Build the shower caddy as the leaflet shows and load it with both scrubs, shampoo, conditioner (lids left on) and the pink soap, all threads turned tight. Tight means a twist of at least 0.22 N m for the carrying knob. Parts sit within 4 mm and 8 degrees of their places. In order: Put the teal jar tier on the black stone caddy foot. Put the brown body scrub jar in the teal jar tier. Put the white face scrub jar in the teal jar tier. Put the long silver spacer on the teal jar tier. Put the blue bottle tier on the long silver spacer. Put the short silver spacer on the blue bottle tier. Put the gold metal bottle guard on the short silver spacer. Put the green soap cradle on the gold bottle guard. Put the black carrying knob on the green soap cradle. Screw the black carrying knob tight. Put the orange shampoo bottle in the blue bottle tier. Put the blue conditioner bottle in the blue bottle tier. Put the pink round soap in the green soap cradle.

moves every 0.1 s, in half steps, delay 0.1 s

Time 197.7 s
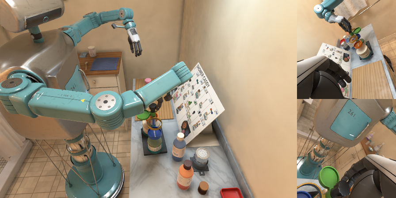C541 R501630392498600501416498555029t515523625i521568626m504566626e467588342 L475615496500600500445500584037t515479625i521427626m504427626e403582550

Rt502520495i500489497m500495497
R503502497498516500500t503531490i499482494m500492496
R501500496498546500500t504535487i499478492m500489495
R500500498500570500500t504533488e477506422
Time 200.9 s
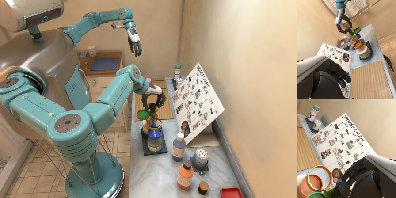C541 R501630392499600498579502562040t514519624i522574626m504574625e453580310 L475615496500600500445500584037t515479625i521427626m504427626e403582550

R502500500502408500500
R501500502502408499500
R500500502502402500500e529538540
R500500500500394500500
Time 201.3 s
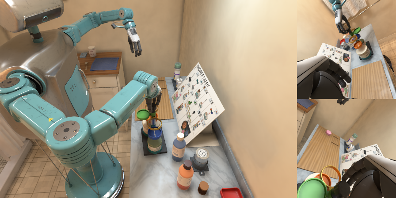C541 R501630392499600499532501595039t515520624i522573626m504573625e454583311 L475615496500600500445500584037t515479625i521427626m504427626e403582550

R500502500500386500500
R500500502500382500500
R498502501500382500500t500504500i499495499m500496500e544488610
R500500500500382500500i499494499
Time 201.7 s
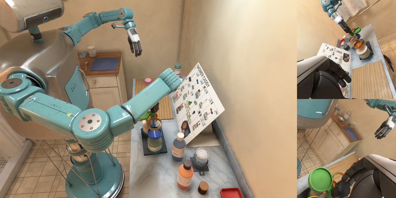C541 R501630392499600500455500589039t515520624i522573626m504573625e463589327 L475615496500600500445500584037t515479625i521427626m504427626e403582550

R500498500500412500500t500504500i500495500m500496500
R500500500498484500500t500504500i500501500m500496500
R500500498496546499500t500499500m500496500e488500449
R499500496498574500500m500496500
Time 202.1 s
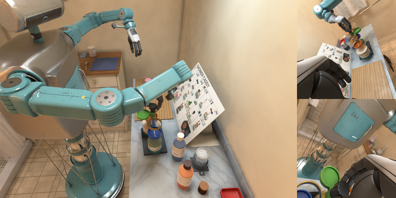C541 R501630392499600500416499554031t515523624i521569625m504568625e467587343 L475615496500600500445500584037t515479625i521427626m504427626e403582550

R499500498498578500500m500496500
R500500500498578500500t501511498i500494499m500497499
R502500500500578500500t502523494i500486497m500494497e467494426
R500500498500578498500t504534488i499480494m500490495
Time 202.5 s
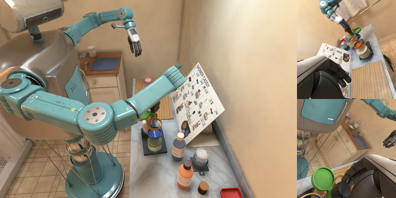C541 R501630392499600499455500589030t515523624i521570625m504566626e463588327 L475615496500600500445500584037t515479625i521427626m504427626e403582550

R500498500500578498500t505531489
R500498500500578500500t505523493i499486496m501492497
R500498500500578500500t506522493
R500500500500578500500t507525492i499484495m501491497
